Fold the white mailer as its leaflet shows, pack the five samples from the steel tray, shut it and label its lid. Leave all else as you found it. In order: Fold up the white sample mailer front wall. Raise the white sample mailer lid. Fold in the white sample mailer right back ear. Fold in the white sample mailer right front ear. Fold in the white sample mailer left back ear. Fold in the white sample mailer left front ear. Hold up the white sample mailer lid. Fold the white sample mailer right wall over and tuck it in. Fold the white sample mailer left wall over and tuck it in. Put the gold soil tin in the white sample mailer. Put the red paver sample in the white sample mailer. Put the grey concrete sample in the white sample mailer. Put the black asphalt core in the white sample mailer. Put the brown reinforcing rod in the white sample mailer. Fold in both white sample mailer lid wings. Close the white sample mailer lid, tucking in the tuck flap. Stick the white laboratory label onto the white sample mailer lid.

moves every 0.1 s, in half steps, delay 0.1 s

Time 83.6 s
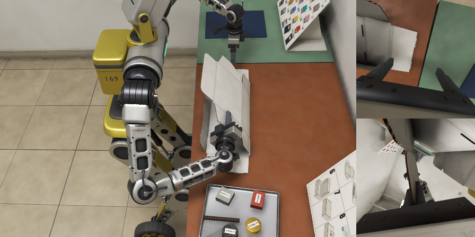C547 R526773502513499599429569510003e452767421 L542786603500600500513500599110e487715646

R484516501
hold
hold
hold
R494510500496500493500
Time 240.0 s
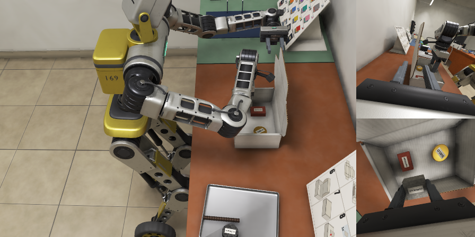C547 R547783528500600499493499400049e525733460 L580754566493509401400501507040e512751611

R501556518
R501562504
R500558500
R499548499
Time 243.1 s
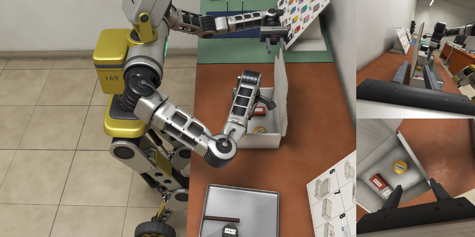C547 R544778488500600500456500410071e512732424 L580754566493509401400501507040e512751611

R485502414500532500500
R485504416499536501500
R483502418499536501500
R483502418500536500500
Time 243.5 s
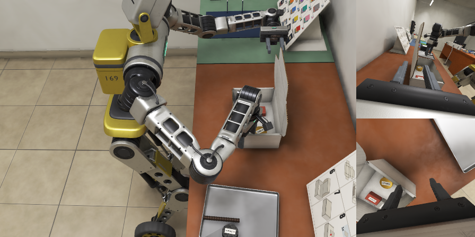C547 R540779468500600500432500427071e500730410 L580754566493509401400501507040e512751611

R483504418500536500500
R483504418500536500500
R482502416500538500500
R482502416501538501500
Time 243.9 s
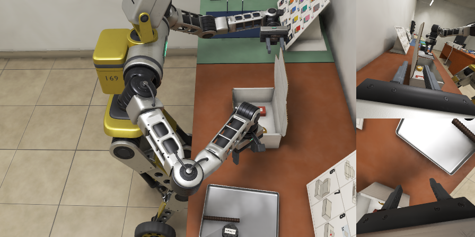C547 R537779452500600500416501446071e486726400 L580754566493509401400501507040e512751611

R482502416500536503500
R482504416499534501500
R481506418500534500500
R475512415500534500500
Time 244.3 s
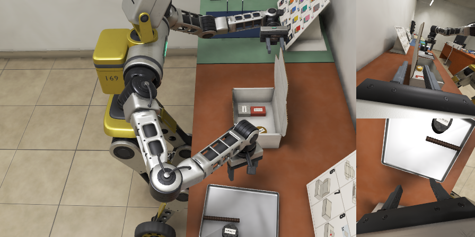C547 R533780434500600501404500470071e473720394 L580754566493509401400501507040e512751611

R474514414500532500500
R471516414500530500500
R468516414500532500500
R468514414499532501500
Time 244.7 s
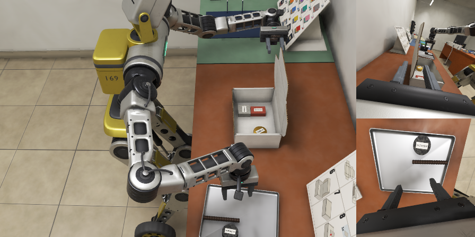C547 R526783415500600501400500494071e460712391 L580754566493509401400501507040e512751611

R471516416499530501500
R476528425500528500500
R481540438499524499500
R489548460500516500500
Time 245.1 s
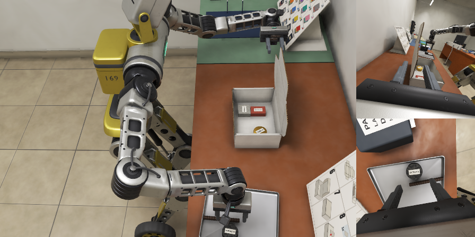C547 R520791397500600500401500517071e454708390 L580754566493509401400501507040e512751611

R496552482500508500500
R500550494
R500542497
R500534500
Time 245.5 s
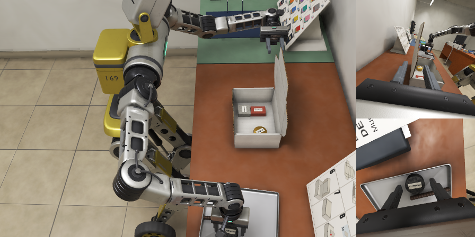C547 R520801396500600501402500519071e457712391 L580754566493509401400501507040e512751611

R499526501
R500514500
hold
hold
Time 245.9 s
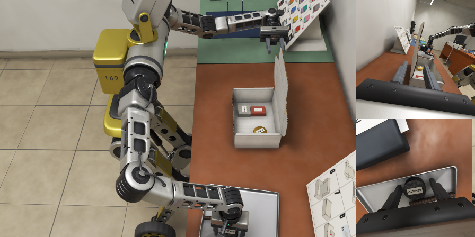C547 R520803396500600501402500519071e458713391 L580754566493509401400501507040e512751611

hold
R500500500500500500470
hold
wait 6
R499490501
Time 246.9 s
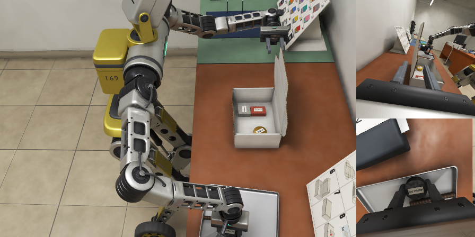C547 R520803396500600501402500519051e458713391 L580754566493509401400501507040e512751611

R499476501
R503456506500496500500
R504444513500490500500
R508448523500480500500
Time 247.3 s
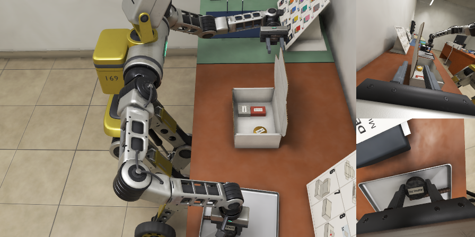C547 R520795397500600500401500515051e455710390 L580754566493509401400501507040e512751611

R513458533500470500500
R517462540500466500500
R518462544500464500500
R518464544500464500500
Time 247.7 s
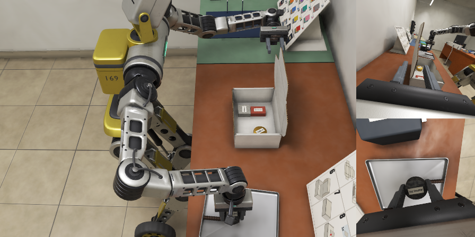C547 R524786405500600500400500491051e456710390 L580754566493509401400501507040e512751611

R518466544500464500500
R518470550500464500500
R518478558501464501500
R521486567501466501500
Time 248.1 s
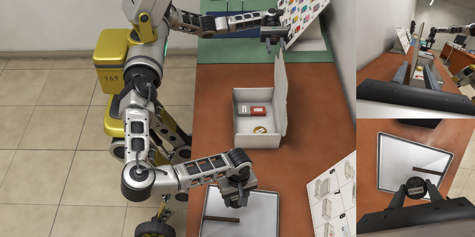C547 R528780418499600500408500461051e461713391 L580754566493509401400501507040e512751611

R522490574500466500500
R522494579500464500500e551526512
R524494578500464500500
R522494576500464500500
